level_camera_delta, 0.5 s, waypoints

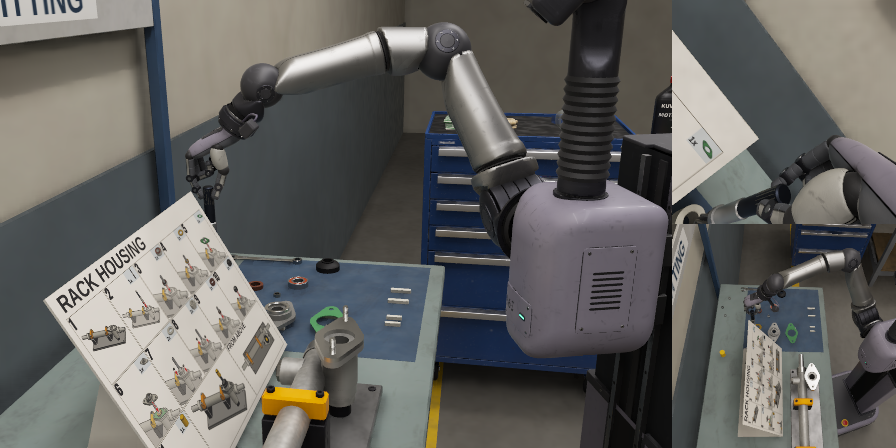R -215 322 1141, 0 100 0, -99 0 15, 5, tips 14 27 104, 13 51 105, 5 38 53, -8 36 47. Base. Camera 572, 0 31 95, 100 1 0

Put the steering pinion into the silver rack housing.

R552440477500490500495t502520491i503481492m500499501r500500500 B500500500
